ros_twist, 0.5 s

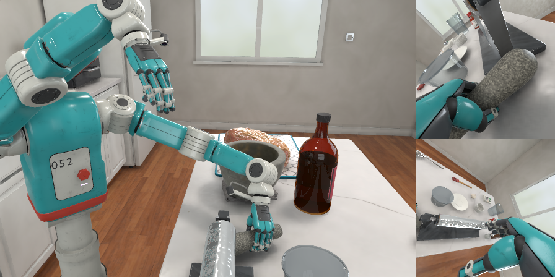R 376 77 371, 0 0 -100, 100 0 0, 63, tips 10 -8 81, 14 69 82, 3 70 83, -8 70 80, -19 69 68. L 423 268 21, -18 -25 -95, -91 40 7, 14, tips 12 -21 80, 12 -48 82, 3 -43 80, -8 -46 79, -18 -56 73. Camera 815 -175 500, -72 59 -36, 63 77 0

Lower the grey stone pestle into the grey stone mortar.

right_twist: {linear: {x: -0.001, y: 0.000, z: 0.001}, angular: {x: 0.00, y: 0.00, z: 0.00}}
right_gripper: {position: 0.063}
right_thumb: {thumb_x: 0.000, thumb_y: 0.000, thumb_z: 0.000}
right_index: {index_x: 0.000, index_y: 0.000, index_z: 0.000}
right_middle: {middle_x: 0.000, middle_y: 0.000, middle_z: 0.000}
right_ring: {ring_x: 0.000, ring_y: 0.000, ring_z: 0.000}
right_little: {little_x: 0.000, little_y: 0.000, little_z: 0.000}
left_twist: {linear: {x: -0.051, y: 0.073, z: 0.170}, angular: {x: 0.13, y: -0.07, z: 0.00}}
left_gripper: {position: 0.000}
left_thumb: {thumb_x: -0.002, thumb_y: 0.000, thumb_z: 0.007}
left_index: {index_x: -0.001, index_y: 0.010, index_z: -0.008}
left_middle: {middle_x: 0.000, middle_y: 0.002, middle_z: 0.002}
left_ring: {ring_x: 0.000, ring_y: 0.012, ring_z: -0.002}
left_little: {little_x: 0.002, little_y: 0.007, little_z: 0.000}
